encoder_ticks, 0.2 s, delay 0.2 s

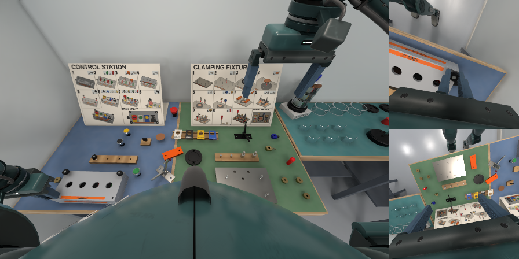R joints 96 44 -64 113 -73 115 -106, 377 -177 1241, 0 0 -100, 0 100 0, 110. L joints -1 109 -48 118 -94 38 -152, 243 479 925, 0 0 -100, -12 99 0, 18. Torso joints 507. Base. Head 0 50. Camera 106 0 1431, 64 0 -77, 0 -100 0
3140,2544,1315,3331,1215,3359,842,110,2038,3291,1496,3389,977,2482,321,18,507,0,0,2048,2048,2618

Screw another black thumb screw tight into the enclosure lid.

3140,2541,1314,3329,1214,3360,842,110,2055,3279,1485,3380,978,2490,836,33,507,0,0,2048,2046,2616
